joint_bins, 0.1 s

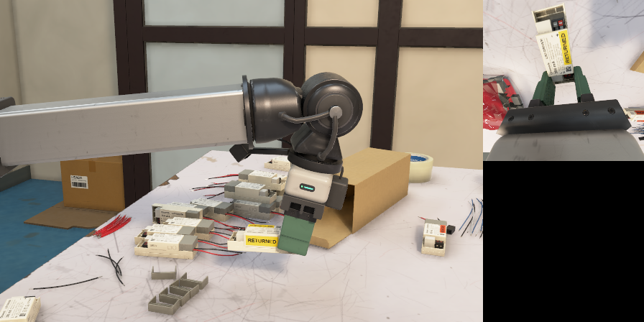R joints 28 95 241 283 2 -107 13, 847 -473 81, -16 13 -98, 65 76 0, 34. Camera 457 -1039 368, 46 85 -26, 88 -48 0

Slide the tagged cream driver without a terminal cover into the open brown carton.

127 128 128 128 134 130 159 54
